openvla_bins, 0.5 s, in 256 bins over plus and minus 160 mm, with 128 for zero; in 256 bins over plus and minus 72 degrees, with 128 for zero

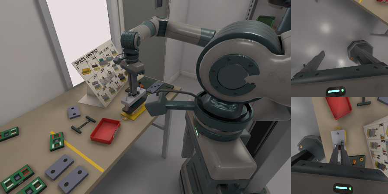R -63 -30 843, 1 81 58, -65 -44 62, 11. L 99 172 323, 1 81 59, -3 -59 81, 128. Base. Camera 604, -1 -81 -59

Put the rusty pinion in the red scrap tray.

104 121 86 128 128 128 0 128 128 128 128 128 128 255 128 128 128
